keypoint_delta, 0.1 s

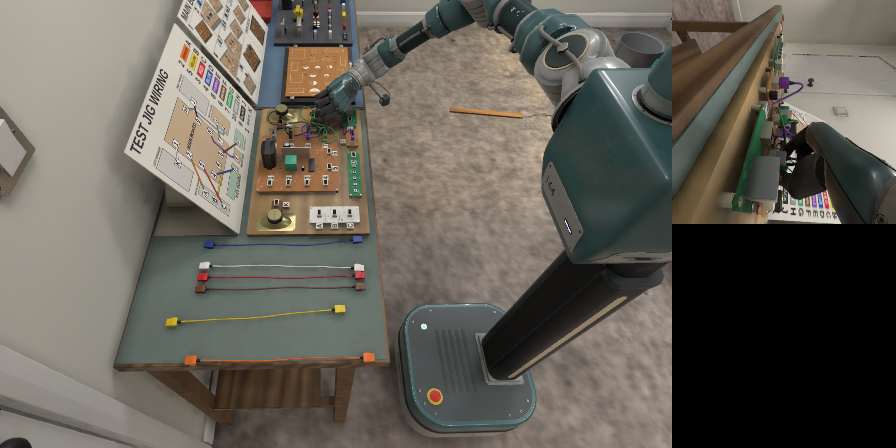R -47 730 863, -83 55 -5, -10 -25 -96, 0, tips 9 38 122, 19 60 126, 6 45 63, -10 43 56, -22 42 51. Base. Camera 1550, 1 82 57, 100 -1 0

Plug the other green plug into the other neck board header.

R500501500500500502500500502t508512496i500480492m500500500r500500500l501500500 B500500500
